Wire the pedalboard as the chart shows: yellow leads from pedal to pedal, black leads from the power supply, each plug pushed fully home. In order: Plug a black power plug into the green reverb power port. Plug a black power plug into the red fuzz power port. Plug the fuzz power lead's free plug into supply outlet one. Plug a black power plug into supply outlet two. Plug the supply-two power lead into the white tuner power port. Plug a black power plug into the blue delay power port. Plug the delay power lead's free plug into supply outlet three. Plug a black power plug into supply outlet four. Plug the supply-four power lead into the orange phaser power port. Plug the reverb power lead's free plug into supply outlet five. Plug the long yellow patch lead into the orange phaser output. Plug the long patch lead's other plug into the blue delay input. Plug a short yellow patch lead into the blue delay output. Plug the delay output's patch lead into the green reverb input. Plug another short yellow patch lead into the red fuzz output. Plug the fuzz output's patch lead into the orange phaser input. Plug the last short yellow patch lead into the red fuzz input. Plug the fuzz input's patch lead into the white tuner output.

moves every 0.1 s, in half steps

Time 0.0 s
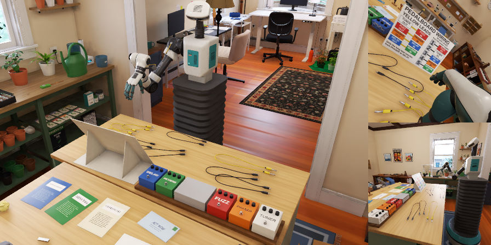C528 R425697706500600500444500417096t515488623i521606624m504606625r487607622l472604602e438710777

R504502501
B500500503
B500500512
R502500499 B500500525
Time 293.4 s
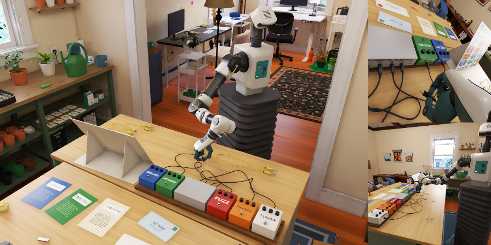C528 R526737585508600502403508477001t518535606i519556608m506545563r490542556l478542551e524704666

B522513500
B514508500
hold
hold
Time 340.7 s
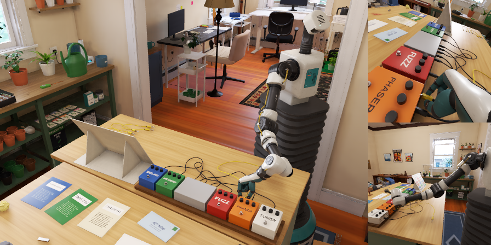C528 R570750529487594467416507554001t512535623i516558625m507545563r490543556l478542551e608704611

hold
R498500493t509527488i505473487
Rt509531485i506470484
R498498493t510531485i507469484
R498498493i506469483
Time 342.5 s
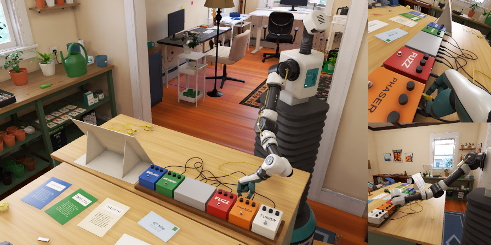C528 R569750528487593467416507553002t517534624i516559625m507545562r490543556l478542551e608703611

R502500507t502505499i501494498m499500501r500500501
R502500507t500504499i500495499m499500502r500499501l500500501
R504500507m500499503r500499502l500500502
R505500510t499504499i500496499m500499503r500499502l501499502
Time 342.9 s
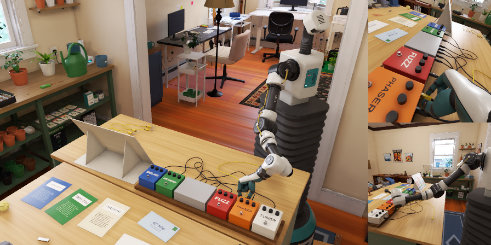C528 R570750529487593466416507553003t518534624i516559626m506544564r490542557l478541552e607704612

Rt499503499m500499503r500499502l501499502
R503500509r500499502l501499502
Ri500497499m500500502
R503500505t498503499r500500502
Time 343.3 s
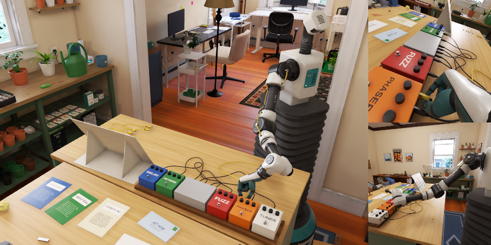C528 R570750529487593466416507553003t517533624i516558626m506544567r490541559l479540554e607705613

Rl500500501
Rm500500501
hold
Rt499502500i500498500
Rt501500500i500499500m500500499
Rt500498500i500502500
Rt500496500i499504500
Ri500504500
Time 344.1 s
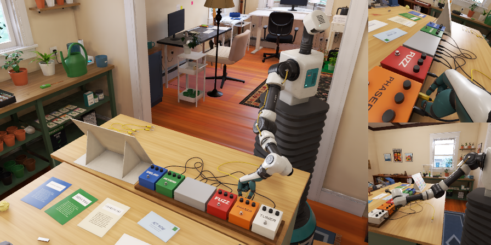C528 R570750530487593467416507553007t517530624i515561626m507544567r490542561l479540555e607705613

Rt500499500i500504500m500500501
Rt499500500m500500502r500500502l500500502
Rr500498503l500499503
R503496505m500500502r500498503
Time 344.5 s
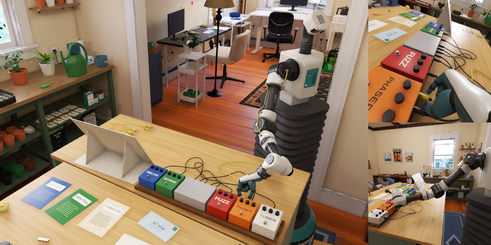C528 R570750530487593466416507553009t516530624i516564626m507544569r490541562l478540557e607705613

R505490510t499500500m500500502r500499503l500499503
R511480518500498500500m500500502
R520468525500494500500m500500502
R533466531500488500500m500500502r500500501
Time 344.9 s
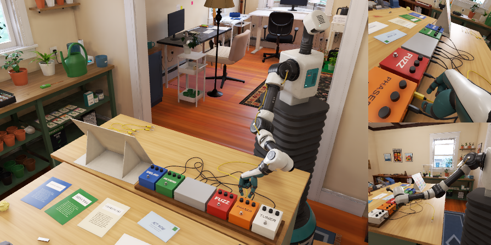C528 R573745533488593466414507551010t515530624i516564626m507544571r490540565l478539559e604706616

R548470535500478500500m500500502
R559478534499470502500m500500502
R566482530499466502500
R569486529499464502500
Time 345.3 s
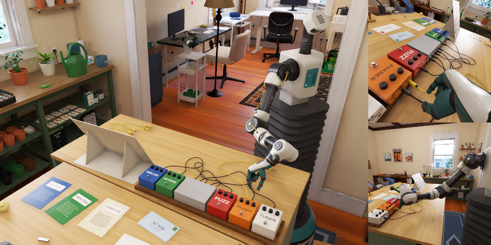C528 R583741538492593464407506536010t515530624i516564626m507544573r490540566l478539559e600711625

R569488527500464500500
R567490528499462502500
R567490528499462502500
R563494534499462502500
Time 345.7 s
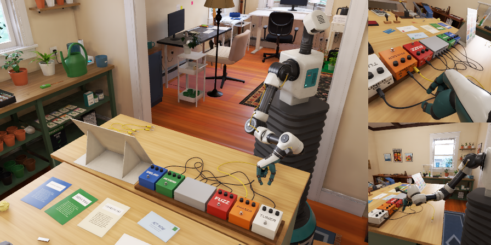C528 R596739544501593463401505511010t515530624i516564626m507544574r490540566l478539559e600716634

R554498535500464500500
R544506540500464500500
R539510545498462499500
R536514548498462501500
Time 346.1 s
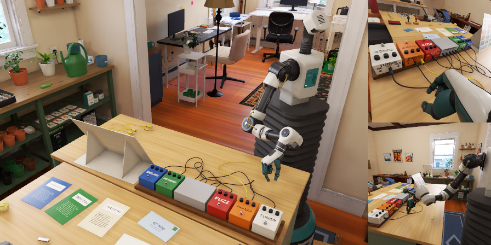C528 R606739553511593464402505483010t515530624i516564626m507544574r490540566l478539559e598719644

R534514548499462502500
R534514546499464502500
R534514546500464500500
R534514546500464500500
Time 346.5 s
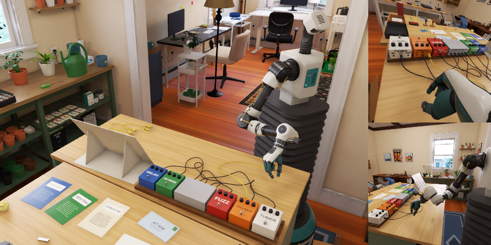C528 R613742562518593467409504459010t515530624i516564626m507544574r490540566l478539559e593719657

R535514544499462502500
R537514545498462501500
R536514546498462501500
R536514546500464500500
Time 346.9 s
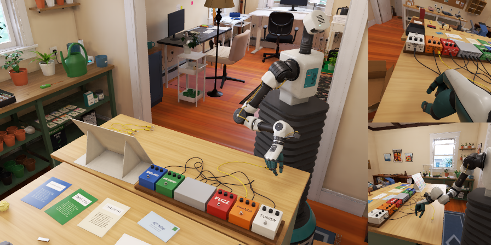C528 R619744571525593472422502437010t515530624i516564626m507544574r490540566l478539559e589717669

R536514546500464500500
R537516543500464500500
R537516543498462501500
R534514540498464501500
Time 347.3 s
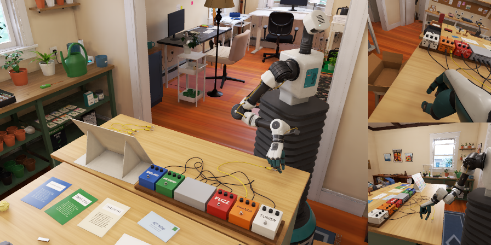C528 R626746580531593478440501420010t515530624i516564626m507544574r490540566l478539559e587715679

R530514538499468502500
R526510531500474500500
R519508520500482500500
R512506510500490500500
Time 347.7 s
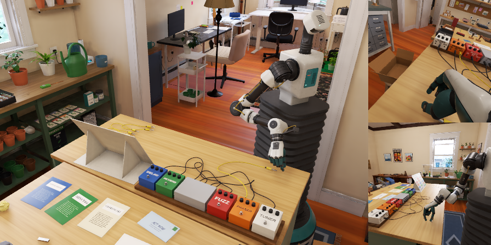C528 R630748586533593483453500412010t515530624i516564626m507544574r490540566l478539559e586712686

R508504502
hold
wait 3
R505504497
R507506498
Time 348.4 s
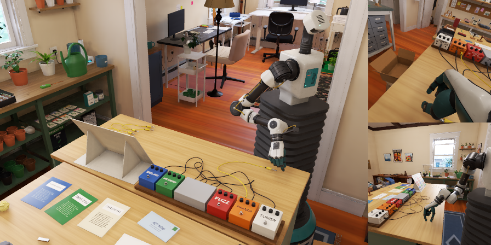C528 R631748586533593483454500411010t515530624i516564626m507544574r490540566l478539559e586712686

hold
hold
hold
hold
B494497500
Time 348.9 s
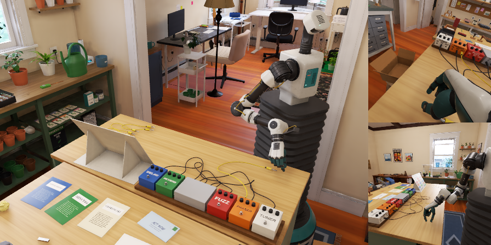C528 R631748586533593483454500411010t515530624i516564626m507544574r490540566l478539559e587713687

B484492500
B473488499
B465485499
B463483499
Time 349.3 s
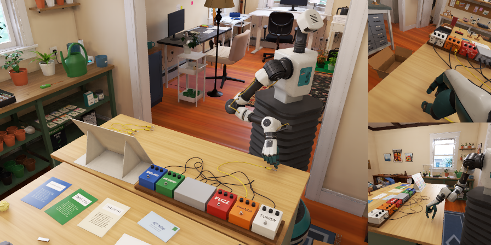C528 R621748594533593483454501411010t515530624i516564626m507544574r490540566l478539559e579712693

B466484499
B474488499
B485493500
hold
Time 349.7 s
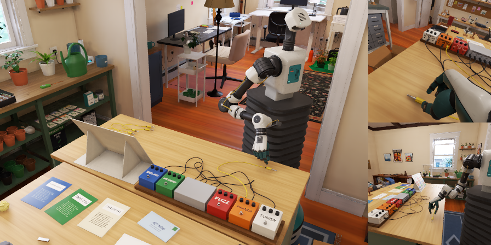C528 R613748601534593483454500411010t515530624i516564626m507544574r490540566l478539559e571714701

hold
hold
hold
hold
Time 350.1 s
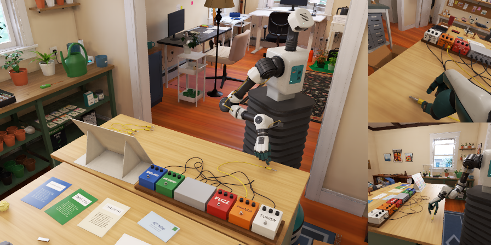C528 R614748600533593483454501411010t515530624i516564626m507544574r490540566l478539559e571713701

hold
hold
R505502497
hold
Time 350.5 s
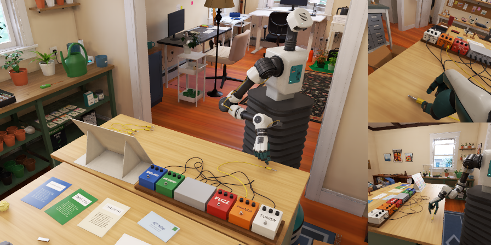C528 R613748601533593483454500411010t515530624i516564626m507544574r490540566l478539559e570713701

hold
Rt500499500
R504504501t500497500i500503500
R504506499
R504512499
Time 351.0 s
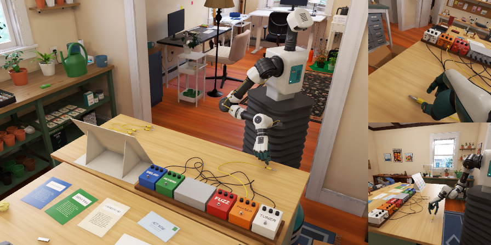C528 R613748601533593483454500411013t515527625i516566626m507544574r490540566l478539559e571713702

R505516497i499501500
R505520497500502500500
R507522498
R506524500
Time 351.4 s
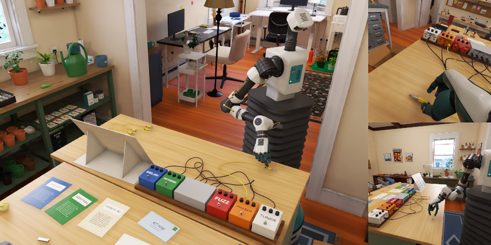C528 R614752600533593483453500412014t515527624i515567626m507544574r490540566l478539559e574715703

R506524500
R505522497502502501500
R505524497
R505522497
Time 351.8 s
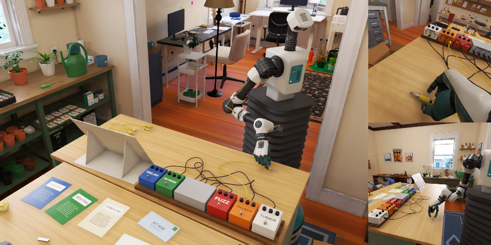C528 R614756600533593483452501412014t515527624i515567626m507544574r490540566l478539559e577717704

R507518498
R505512497
R504510499
hold
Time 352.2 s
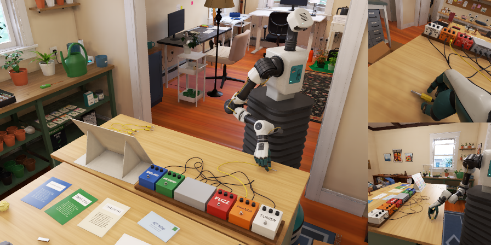C528 R615758600533593483452501412014t515527624i515567626m507544574r490540566l478539559e579718704

hold
R502504499t500505500i501493500
hold
Rt500505500i501493500
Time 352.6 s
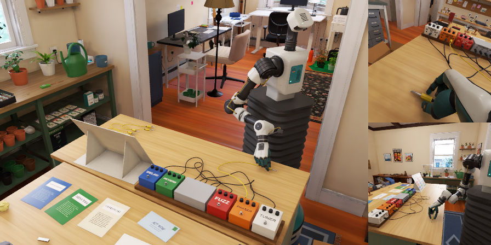C528 R615758600533593483452501412007t515531624i516562626m507544574r490540566l478539559e579718704

Rt500505500i501493500
Rt500504500i501493500
Rt500504500i501492499
Rt500502499i500494498
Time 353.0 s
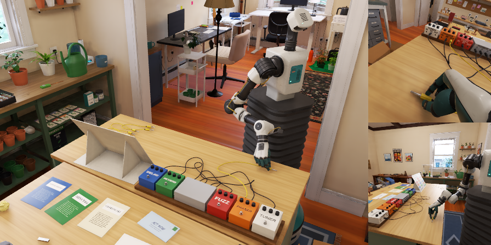C528 R615758600533593483452501412003t515533625i516558627m507544574r490540566l478539559e579718704

Rt500507498i501491497m500500498r500501498l501500499
Rt500510497i501490496m500500497r500500497l501500497
Rt500509497i501492497m500500497
Rm500500497r500500497l501500497
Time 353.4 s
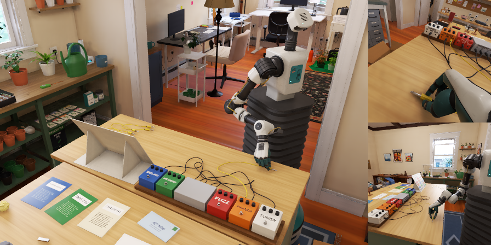C528 R615758600533593483452501412002t515533624i516557626m507544571r490540563l479539557e579718704

Rt500508498m500500497r500500497l501500497
Rt500505499i501495499m500500497
Rt500504499i501496499m500500497r500501498l500501499
R502502499t501509497i502492497
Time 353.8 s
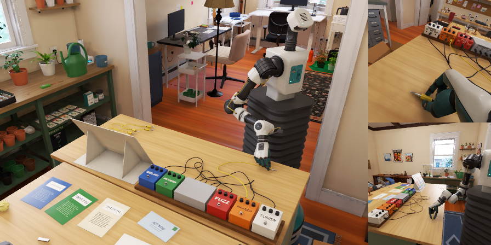C528 R615758600533593483452501412003t515533625i516557626m507544567r490540560l479539554e579718704

R502498499t501512496i502489496m500500497r500501498l500501499
R502492499t501511497i501490497r499501498l500501498
R502488499t500508498i500493498m500501498r499501498
R502484499t501507498
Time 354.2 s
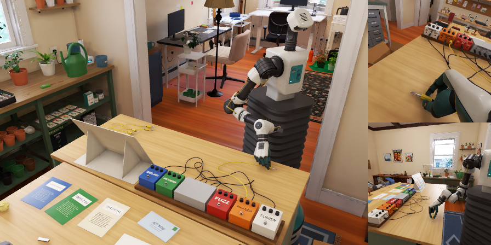C528 R615756600533593483452501412002t515534624i516557626m507545565r490542558l479541553e579717704

R502482499r500501499l500501499
R504482499
R504484499
R504486499
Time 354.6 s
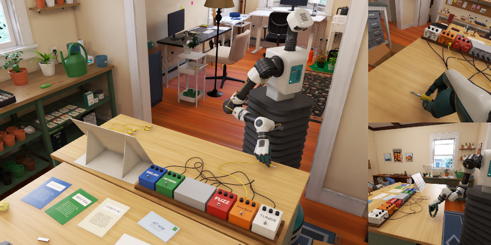C528 R615753600533593483452501412003t515533624i516557626m507545564r490542557l478542552e577717703

R502488501
R502492501
hold
hold
hold
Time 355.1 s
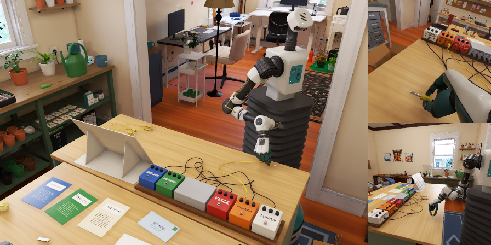C528 R615751600533593483452501412003t515533624i516557626m507545564r490542557l478542552e576716702

R502496494
R498486491
R493466483
R488454478
